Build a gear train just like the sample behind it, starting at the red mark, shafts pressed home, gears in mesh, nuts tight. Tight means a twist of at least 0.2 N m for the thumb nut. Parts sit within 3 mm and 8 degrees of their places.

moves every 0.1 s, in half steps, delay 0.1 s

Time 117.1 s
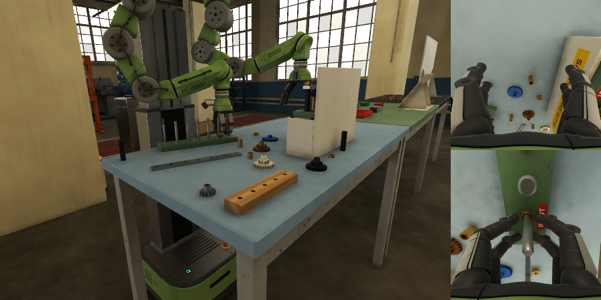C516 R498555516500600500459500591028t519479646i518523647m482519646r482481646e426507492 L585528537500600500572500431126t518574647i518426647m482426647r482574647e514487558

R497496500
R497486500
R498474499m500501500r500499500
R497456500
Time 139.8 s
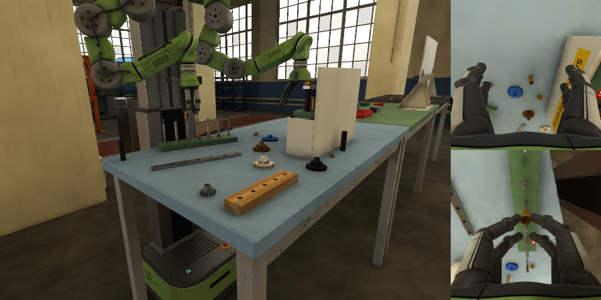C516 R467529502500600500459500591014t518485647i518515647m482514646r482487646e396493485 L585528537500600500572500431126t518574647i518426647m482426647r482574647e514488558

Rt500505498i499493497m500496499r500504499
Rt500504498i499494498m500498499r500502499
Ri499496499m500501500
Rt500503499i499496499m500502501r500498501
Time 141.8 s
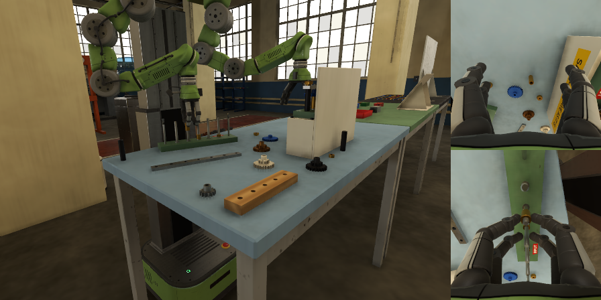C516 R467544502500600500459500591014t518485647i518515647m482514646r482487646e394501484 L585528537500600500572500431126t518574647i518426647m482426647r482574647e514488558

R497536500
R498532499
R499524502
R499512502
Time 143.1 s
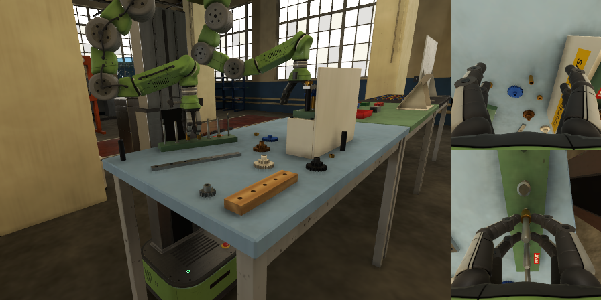C516 R466551502500600500459500591015t518485647i518516648m482514646r482487646e393503484 L585528537500600500572500431126t518574647i518426647m482426647r482574647e514488558

Rt500498500i500502500m500503500r500497500
Rt500497500i500503500m500504500r500497500
Rt500494499i500506499m500507500r500493500
Ri500506499m500507500r500493500
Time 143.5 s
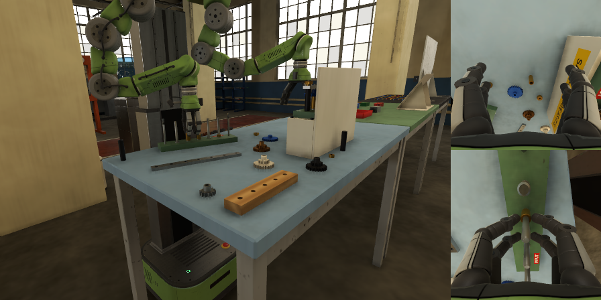C516 R466550502500600500459500591020t518482647i518518648m482517646r482484646e393503484 L585528537500600500572500431126t518574647i518426647m482426647r482574647e514488558

hold
Ri500502500
hold
R500488500t500499501
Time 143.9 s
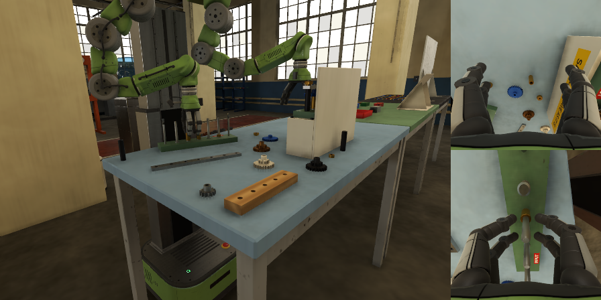C516 R466551502500600500459500591029t518478646i518523647m482523646r482478646e393503484 L585528537500600500572500431126t518574647i518426647m482426647r482574647e514488558

R500472500
R500454500
R499442502
R499436502
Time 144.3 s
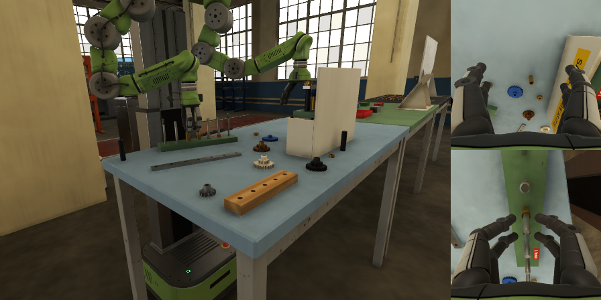C516 R467543502501600500459500591030t518477647i518523647m482523646r482478646e394501484 L585528537500600500572500431126t518574647i518426647m482426647r482574647e514488558

R501436496
R507446478
R510460455
R517478433
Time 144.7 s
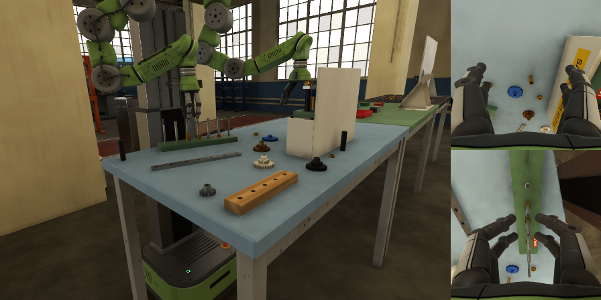C516 R468530497500600501459499591030t518477647i518523647m482523646r482477646e396494489 L585528537500600500572500431126t518574647i518426647m482426647r482574647e514488558

R521492414
R523498405
R524500403
R522506402
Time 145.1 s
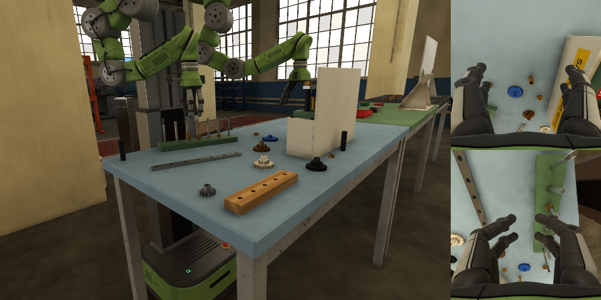C516 R473529478500600502459498591030t518477647i518523647m482523646r482477646e404491501 L585527538500600500572500431126t518574647i518426647m482426647r482574647e514488558

R522512399
R521516401497500500500
R521516404
R519518403
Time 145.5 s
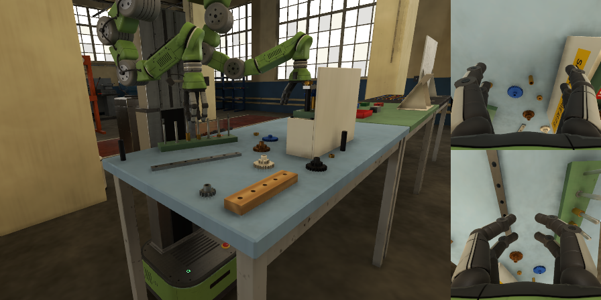C516 R478532457499600502459498591030t518477647i518523647m482523646r482477646e419492500 L585528537500600500572500431126t518574647i518426647m482426647r482574647e514488558

R519518403
R521518404
R521518404
R521518404497498500500
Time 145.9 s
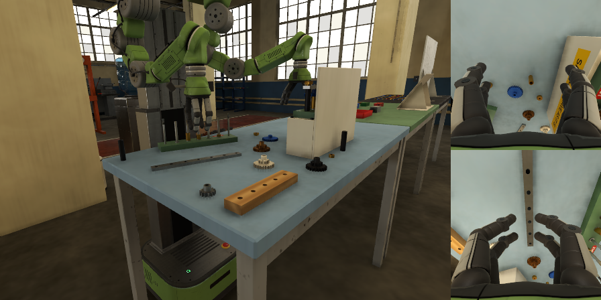C516 R482536438499600502459498591030t518477647i518523647m482523646r482477646e431494489 L585528537500600500572500431126t518574647i518426647m482426647r482574647e514488558

R521516404
R521516404496500499500
R521516404
R521516404
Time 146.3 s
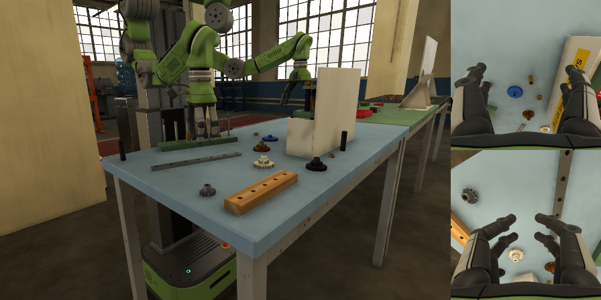C516 R486539417498600501459498591030t518477647i518523647m482523646r482477646e442494475 L585528537500600500572500431126t518574647i518426647m482426647r482574647e514488558

R521518404
R521522407
R522528412
R520540435496500499500
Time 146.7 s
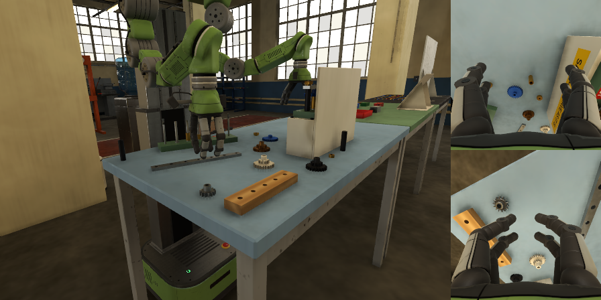C516 R491544397498600501459498591030t518477647i518523647m482523646r482477646e450492459 L585528537500600500572500431126t518574647i518426647m482426647r482574647e514488558

R517550460
R511544478
R508530486
R504516495
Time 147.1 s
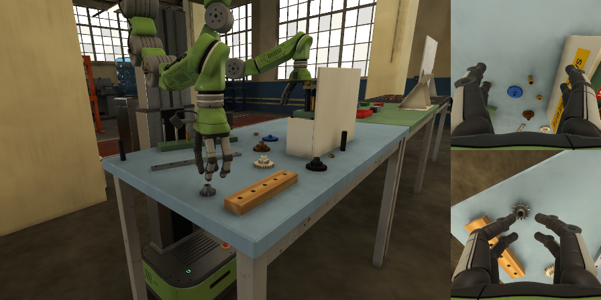C516 R494554388498600500459499591030t518477647i518523647m482523646r482477646e453493453 L585528537500600500572500431126t518574647i518426647m482426647r482574647e514488558

R503504500498500499500
hold
hold
hold
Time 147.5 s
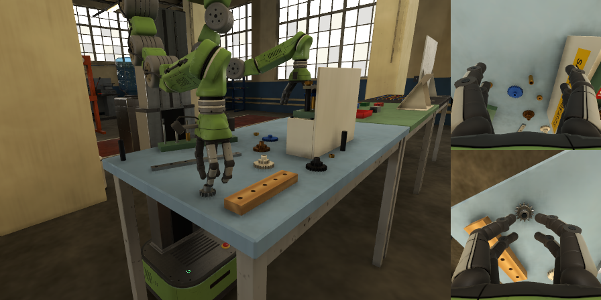C516 R494555388499600500459500591030t518477647i518523647m482523646r482477646e453493453 L585528537500600500572500431126t518574647i518426647m482426647r482574647e514488558

hold
hold
R499498504
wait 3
R500506500
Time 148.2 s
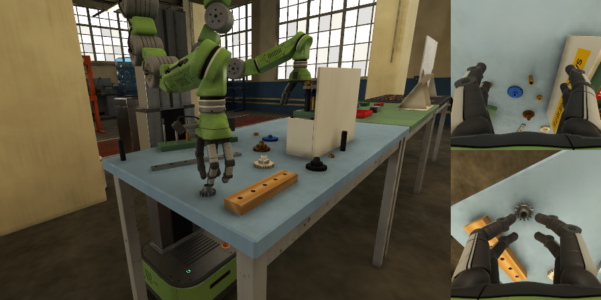C516 R494555388499600500459500591030t518477647i518523647m482523646r482477646e453493454 L585528537500600500572500431126t518574647i518426647m482426647r482574647e514488558

R500512500
R500514500501500498500
R500514500
R498512499
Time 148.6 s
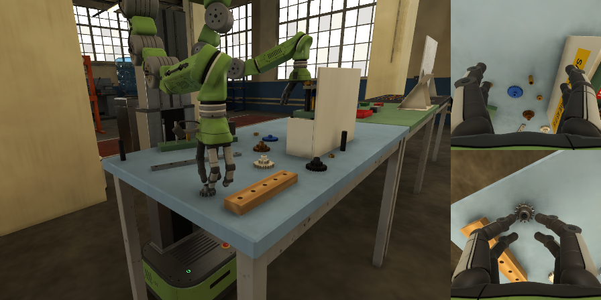C516 R495558388499600501459499591030t518477647i518523647m482523646r482477646e453494453 L585528537500600500572500431126t518574647i518426647m482426647r482574647e514488558

R497512500500500497500
R499508502
hold
hold
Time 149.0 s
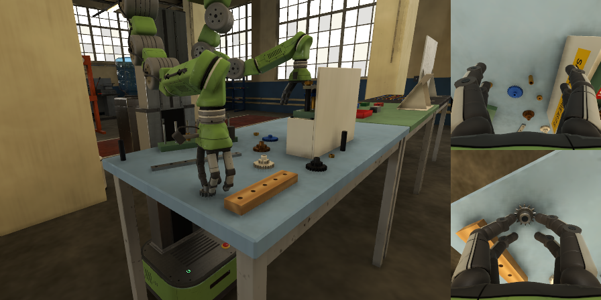C516 R495560388500600500459500591030t518477647i518523647m482523646r482477646e453494453 L585528537500600500572500431126t518574647i518426647m482426647r482574647e514488558

hold
Rt500506500i500495500m500496501r500504501
hold
Rt500506500i500495500m500496500r500505500
Rt500505500i500494500m500494500r500506500
Rt500503499i500497499m500497499r500504499
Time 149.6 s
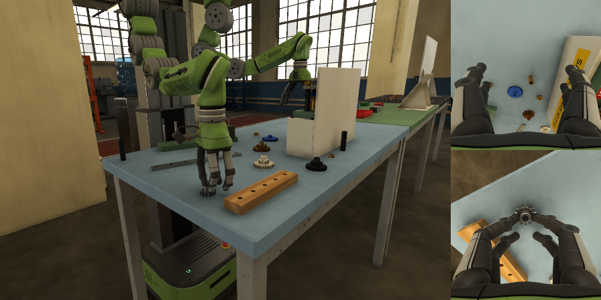C516 R495560388500600500459500591022t518482647i518520647m482519647r482482647e453494453 L585528537500600500572500431126t518574647i518426647m482426647r482574647e514488558

Rt500507497i500490496m500491497r500509497
Rt500511495i500484493m500487494r500513494
Rt500513495i500482493m500486494r500514494
Rr500509496
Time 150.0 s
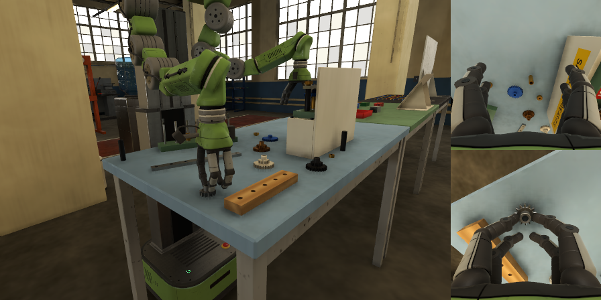C516 R495560388500600500459500591022t518482647i518520647m482507642r482494642e453494453 L585528537500600500572500431126t518574647i518426647m482426647r482574647e514488558

Rm500495498
Rt500511495i500484494m500498499r500502499
R499494502t500510496i500485495m500499500r500501500
R499486502t500512495i500483494m500497499r500503499
R499476502t500508497i500488496m500502501r500498501
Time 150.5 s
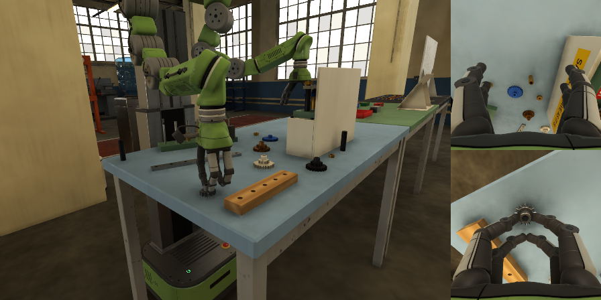C516 R495558388500600500459500591022t518482647i518520647m482507643r482494643e453494453 L585528537500600500572500431126t518574647i518426647m482426647r482574647e514488558

R498472506t500506498i500491497m500504502r500496502
R501472513
R499478522t500507497i500489496m500501500r500499500
R500480537t500509497i500487496m500498499r500502499
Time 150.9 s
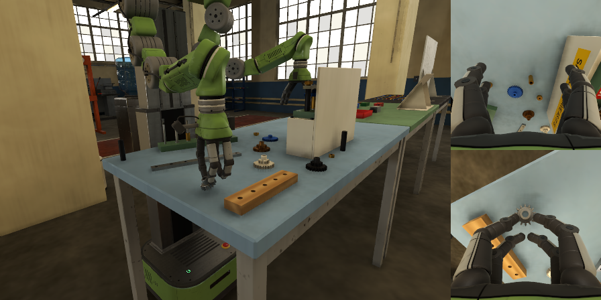C516 R495553390500600500459500591018t518484646i518518646m482510644r482490644e452494455 L585528537500600500572500431126t518574647i518426647m482426647r482574647e514488558

R501482556t500509497i500487495m500494498r500505498
R501480573t500506498i500491497m500493498r500507497
R502478586t500496502i500505503m500506503r500494503
R502474596t500494503
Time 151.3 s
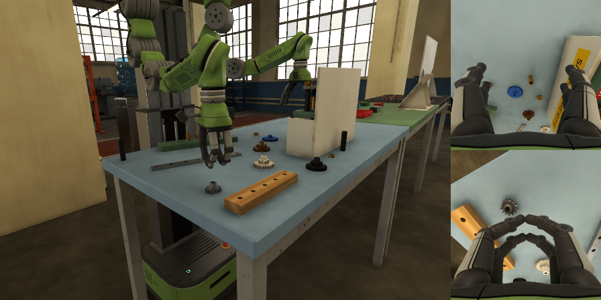C516 R495549404500600500459501591000t518492644i518506643m482507643r482493643e448496466 L585528537500600500572500431126t518574647i518426647m482426647r482574647e514488558

R504472600m500507503
R504474600
R502476598i500502501
R501476597
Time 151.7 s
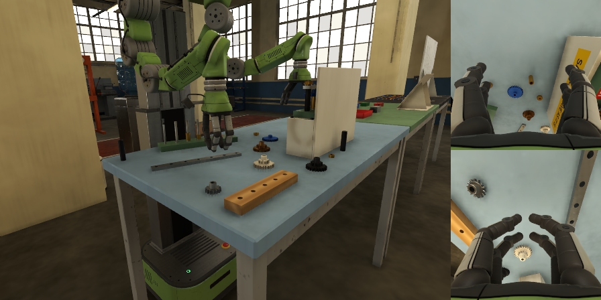C516 R496543428501600499459501591011t518486646i518514646m482514646r482487646e442498479 L585528537500600500572500431126t518574647i518426647m482426647r482574647e514488558

R502474598
R502474598
R503476601
R503478601
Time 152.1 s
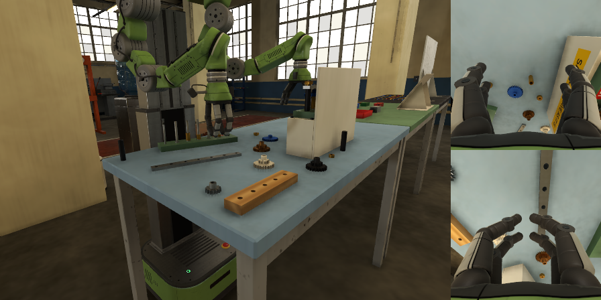C516 R497537449500600499459501591012t518486646i518514647m482514646r482487646e434497489 L585528537500600500572500431126t518574647i518426647m482426647r482574647e514488558

R503476601e469482525
R504474600
R504474600
R501478600
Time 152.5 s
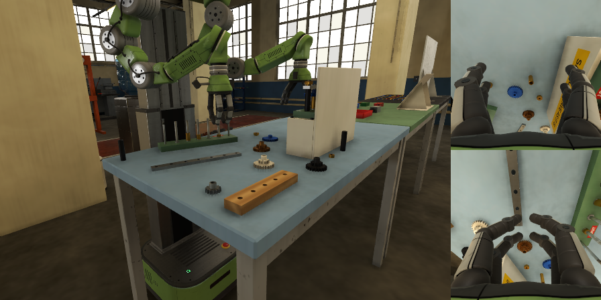C516 R498532471500600499459501591012t518486646i518514647m482514646r482487646e428494493 L585528537500600500572500431126t518574647i518426647m482426647r482574647e514487558

R503476601
R503480601
R504486602
R502494603
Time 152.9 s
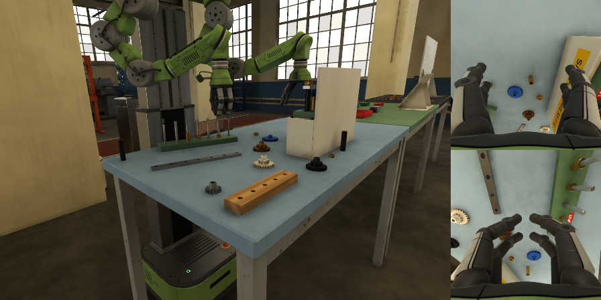C516 R498528489500600499459501591012t518486646i518514647m482514646r482487646e426492493 L585528537500600500572500431126t518574647i518426647m482426647r482574647e514487558

R503498601
R500500594
R501500583
R500504564
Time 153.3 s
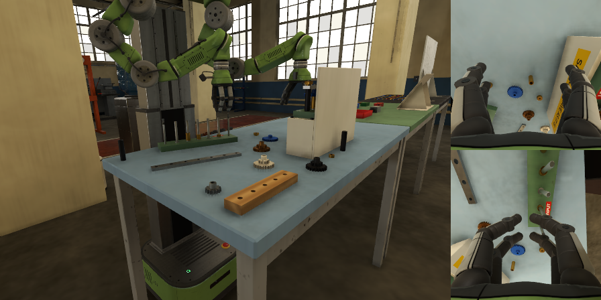C516 R499528511500600499459501591012t518486646i518514647m482514646r482487646e429493493 L585528537500600500572500431126t518574647i518426647m482426647r482574647e514487558

R500508547
R499508529
hold
Re490462497
